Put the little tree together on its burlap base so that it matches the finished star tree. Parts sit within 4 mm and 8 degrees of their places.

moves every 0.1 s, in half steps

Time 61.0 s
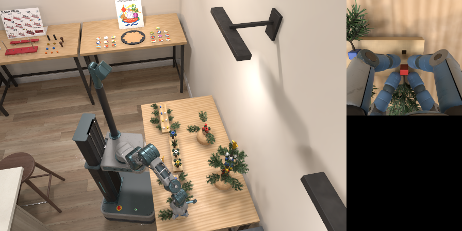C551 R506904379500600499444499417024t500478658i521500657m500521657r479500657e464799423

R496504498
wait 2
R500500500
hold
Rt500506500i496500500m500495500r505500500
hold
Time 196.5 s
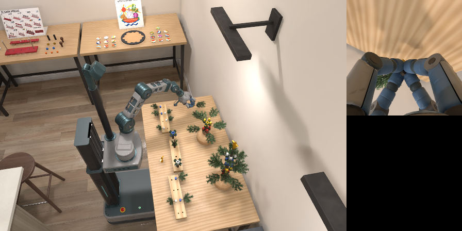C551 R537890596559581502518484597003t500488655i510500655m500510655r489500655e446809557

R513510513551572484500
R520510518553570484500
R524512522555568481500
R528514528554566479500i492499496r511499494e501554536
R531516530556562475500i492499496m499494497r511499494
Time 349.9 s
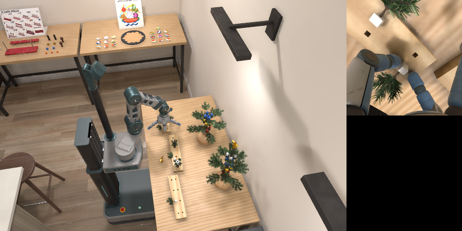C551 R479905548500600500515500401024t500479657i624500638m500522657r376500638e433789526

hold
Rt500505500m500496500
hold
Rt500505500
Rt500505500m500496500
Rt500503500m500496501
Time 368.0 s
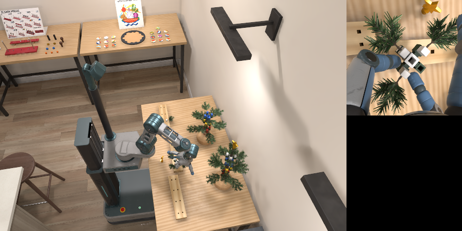C551 R509887458474594521562499579024t500479657i609500649m500522657r386500647e469791471

Ri512500491r494500495e503502510
Ri510500492r493500494e508504521
Ri506500495r493500494e510506529
Ri505500496e511506531
Rr497500497e510510529
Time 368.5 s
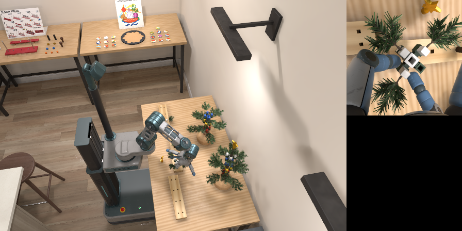C551 R509887458474594522562499579023t500479657i622500639m500521657r378500640e471793476

Re508512527
Re508514527
Re508516525
Re506516522
Re504518520
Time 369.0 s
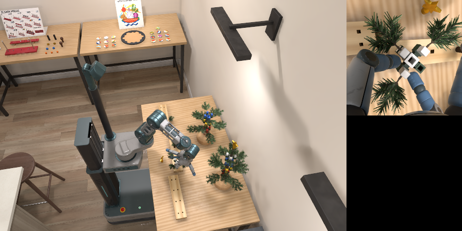C551 R509887458474594522562499579023t500479657i624500638m500521657r376500638e473796483

Re502520518
Re499522516
Re497526516
Re497530514
Re497530512
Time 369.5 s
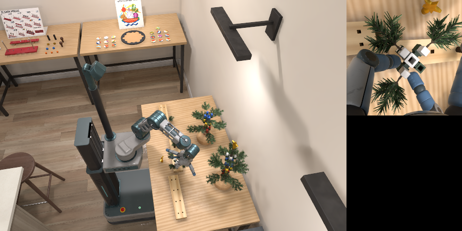C551 R509887458474594522562499579023t500479657i624500638m500521657r376500638e473803486

Re497530510
hold
hold
R500496500
R500482500
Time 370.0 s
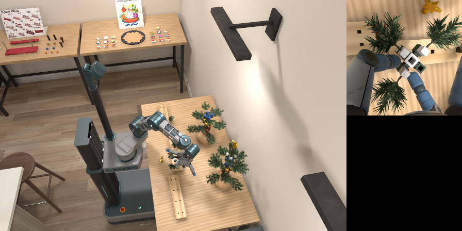C551 R509886458474594521562499579023t500479657i624500638m500521657r376500638e472807488

R500466500e501506512
R499450514
R494436545
R488432577
R487438603500498500500
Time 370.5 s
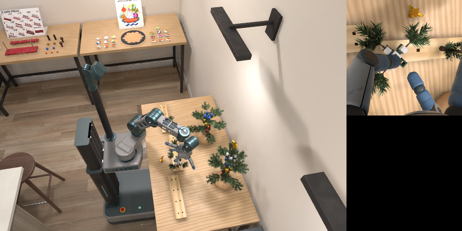C551 R508872466474594521562499579023t500479657i624500638m500521657r376500638e468805495

R484446620500494502500
R480450626500492502500
R478458624500488500500
R478466620500486500500
R478474620500482500500
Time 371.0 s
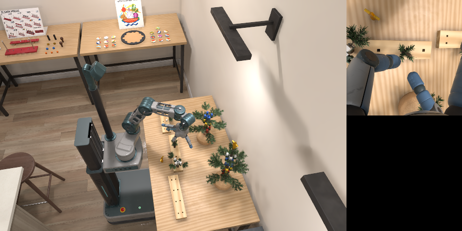C551 R503860498473595518555500584023t500479657i624500638m500521657r376500638e455799514

R480482624500480500500
R481488628500476500500
R481492628500472498500
R481502628500468500500
R479514630500464500500
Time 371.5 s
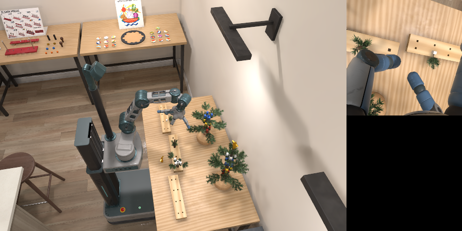C551 R497858532470595510534500594023t500479657i624500638m500521657r376500638e447798529

R482530626500460500500
R484542620500458502500
R483560608502460504500
R484578598502462504500
R486592577502468502500
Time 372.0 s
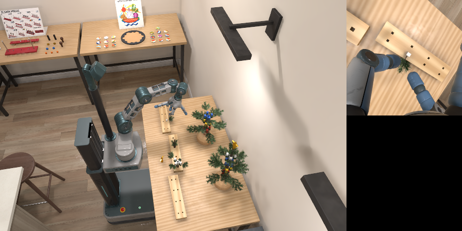C551 R492871562466594498498501600023t500479657i624500638m500521657r376500638e448808545

R492602553502478502500
R498594528502488500500
R501572510500494500500
R500544500
R500520498
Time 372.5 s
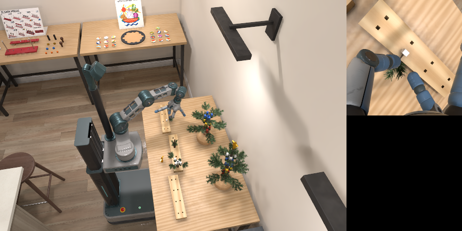C551 R491892570465594494486500599023t500479657i624500638m500521657r376500638e450824553

R500504498
hold
hold
hold
R488522499502498498500
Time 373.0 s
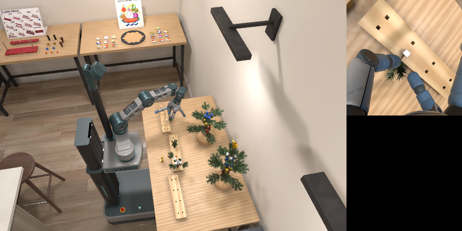C551 R491892570466594495486500599023t500479657i624500638m500521657r376500638e449825553

R476544496
R471552494
R477548494
R484538495
R486524497
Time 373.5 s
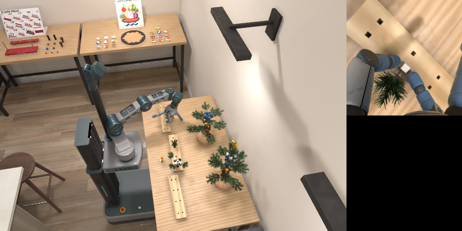C551 R485904569467594495485500599023t500479657i624500638m500521657r376500638e444836553

R492512499500498500500
hold
hold
R500498500
hold
hold
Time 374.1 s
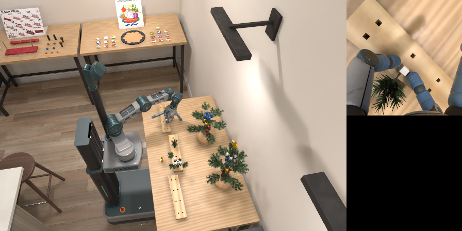C551 R484905569467594495484500599023t500479657i624500638m500521657r376500638e444837552

hold
Rt500504500m500496500
hold
Rt500505500
Rt500505500m500496500
Rt500505500m500496500
